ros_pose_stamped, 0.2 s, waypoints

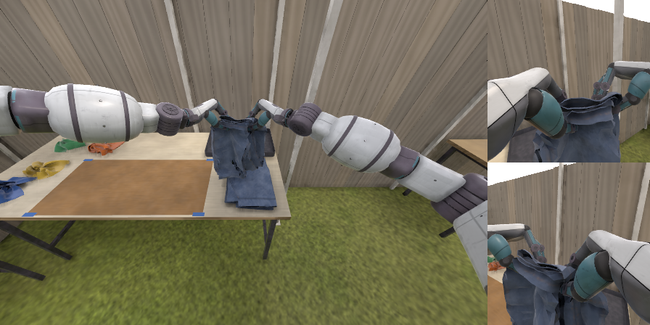R 761 -24 1206, 27 65 -71, 85 18 49, 6, tips 19 35 154, 33 60 154, 6 64 155. L 762 70 1206, 28 -64 -72, -85 18 -49, 7, tips 20 -35 155, 31 -62 155, 5 -64 156. Base. Head 0 42. Camera 119 1 1551, 74 0 -67, 0 -100 0
right_pose: {position: {x: 0.7605, y: -0.0236, z: 1.2056}, orientation: {x: -0.521, y: -0.765, z: -0.371, w: 0.075}}
right_gripper: {position: 0.0065}
right_thumb: {thumb_x: 0.0193, thumb_y: 0.0354, thumb_z: 0.1544}
right_index: {index_x: 0.0330, index_y: 0.0600, index_z: 0.1542}
right_middle: {middle_x: 0.0063, middle_y: 0.0644, middle_z: 0.1553}
left_pose: {position: {x: 0.7624, y: 0.0705, z: 1.2059}, orientation: {x: 0.521, y: -0.766, z: 0.370, w: 0.072}}
left_gripper: {position: 0.0073}
left_thumb: {thumb_x: 0.0203, thumb_y: -0.0354, thumb_z: 0.1547}
left_index: {index_x: 0.0308, index_y: -0.0624, index_z: 0.1548}
left_middle: {middle_x: 0.0049, middle_y: -0.0637, middle_z: 0.1561}
base: {forward: 0.0000, left: 0.0000, turn_left: 0.000}
head: {pan: -0.001, tilt: 0.732}

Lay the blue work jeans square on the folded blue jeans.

right_pose: {position: {x: 0.7597, y: -0.0249, z: 1.2069}, orientation: {x: -0.520, y: -0.766, z: -0.370, w: 0.075}}
right_gripper: {position: 0.0000}
right_thumb: {thumb_x: 0.0239, thumb_y: 0.0697, thumb_z: 0.1433}
right_index: {index_x: 0.0290, index_y: 0.0434, index_z: 0.1462}
right_middle: {middle_x: 0.0070, middle_y: 0.0542, middle_z: 0.1499}
left_pose: {position: {x: 0.7617, y: 0.0705, z: 1.2076}, orientation: {x: 0.521, y: -0.767, z: 0.368, w: 0.072}}
left_gripper: {position: 0.0000}
left_thumb: {thumb_x: 0.0239, thumb_y: -0.0702, thumb_z: 0.1434}
left_index: {index_x: 0.0291, index_y: -0.0443, index_z: 0.1466}
left_middle: {middle_x: 0.0065, middle_y: -0.0517, middle_z: 0.1498}
base: {forward: -0.0001, left: -0.0002, turn_left: 0.000}
head: {pan: -0.001, tilt: 0.731}
